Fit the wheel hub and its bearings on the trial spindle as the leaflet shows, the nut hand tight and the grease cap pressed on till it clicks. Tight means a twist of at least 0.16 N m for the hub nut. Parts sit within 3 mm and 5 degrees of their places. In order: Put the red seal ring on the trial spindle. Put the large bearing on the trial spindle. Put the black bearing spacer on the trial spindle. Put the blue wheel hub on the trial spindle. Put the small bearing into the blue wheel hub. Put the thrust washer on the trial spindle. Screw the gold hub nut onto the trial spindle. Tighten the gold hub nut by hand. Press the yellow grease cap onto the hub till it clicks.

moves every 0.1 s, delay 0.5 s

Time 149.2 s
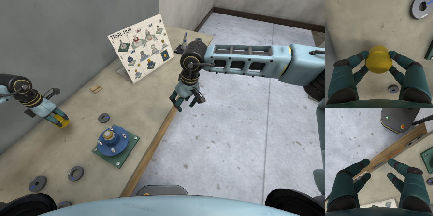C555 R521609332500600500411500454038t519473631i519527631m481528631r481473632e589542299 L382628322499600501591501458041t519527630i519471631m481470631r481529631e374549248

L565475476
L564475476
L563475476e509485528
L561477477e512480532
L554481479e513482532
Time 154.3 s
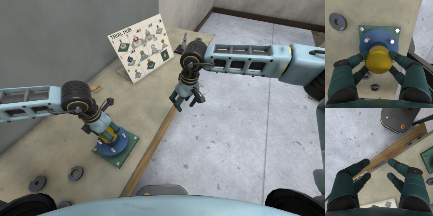C555 R521609333500600500411500454038t519473631i519527631m481528631r481473632e589542299 L444619303500600501591501458041t519528630i519471631m481471631r481529631e380544266

L500503499
L500501499
L500499499
L500497499
L500496499
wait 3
L501496499t500488497i500519495m500519495r500481495
L500494499t500499500i500500499m500499500r500499500
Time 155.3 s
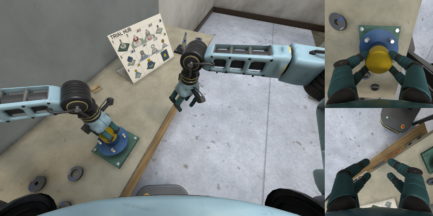C555 R521609332500600500411500454038t519473631i519527631m481528631r481473632e589542299 L444619302500600500591500458041t519528630i519471631m481471631r481529631e380543265

L499487498t500502500i500498500m500498500r500502500
L496479497t500504500i500496500m500496500r500504500
L490470493t500510500i500490500m500490500r500509500
L483465489t499513500i500488500m500488500r500512499
L474462486t499510500r500510500
L467461483m500495500r500505500
L465464481
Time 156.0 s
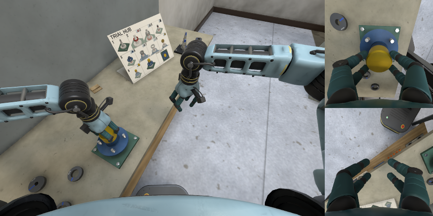C555 R521609332500600500411500454038t519473631i519527631m481528631r481473632e589541299 L444617302500600501591500458046t520531631i519469631m481469631r481532631e380543264

L467468481
L474475485
L482482489
L490490494
hold
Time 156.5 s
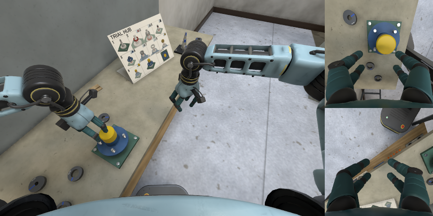C555 R521609332500600500411500454038t519473631i519527631m481528631r481473632e589542299 L435603298501600501591500458070t519543631i519457631m481457631r481543631e375543252

L499498498
hold
hold
hold
hold
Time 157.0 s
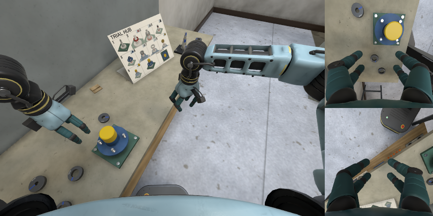C555 R521609333500600500411500454038t519473631i519527631m481528631r481473632e589542299 L427595294500600501591500458070t519543631i519457631m481457631r481543631e373548239

hold
hold
hold
hold
hold
